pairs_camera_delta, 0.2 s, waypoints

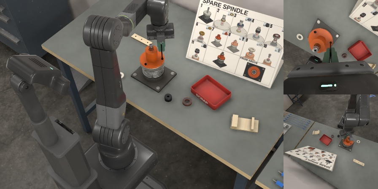R 85 -200 1626, 9 62 78, 100 -6 -6, 4. Base. Camera 1349, -9 -62 -78

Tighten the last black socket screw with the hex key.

position x=+0 y=-4 z=-5 rotation rx=-0.4 ry=-2.3 rz=-2.9 grip=-4 | base forward=+0 left=+0 turn_left=+0.0
